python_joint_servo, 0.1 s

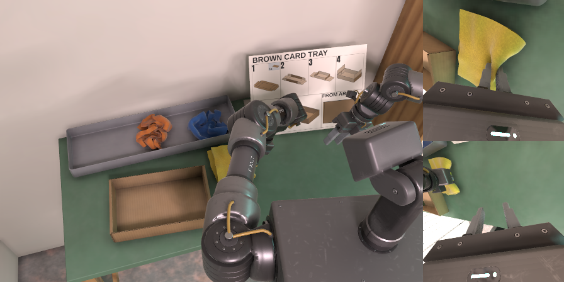R joints 88 32 -94 95 -62 9 -42, 547 -122 146, 0 43 -90, 29 -86 -41, 41. L joints 85 -10 -133 48 -82 14 -19, 569 167 23, -9 46 -88, 19 -86 -47, 12. Torso joints 807. Base. Camera -242 295 1203, 61 -2 -79, -6 -100 -2
right.servo_j([1.530, 0.554, -1.639, 1.666, -1.088, 0.156, -0.734])
right.gripper.move(0.041)
left.servo_j([1.476, -0.183, -2.319, 0.839, -1.426, 0.253, -0.331])
left.gripper.move(0.012)
torso.move(0.807)
base.move(0.000, 0.000, 0.000)

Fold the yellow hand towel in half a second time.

left.servo_j([1.502, -0.165, -2.299, 0.882, -1.440, 0.248, -0.320])
left.gripper.move(0.006)
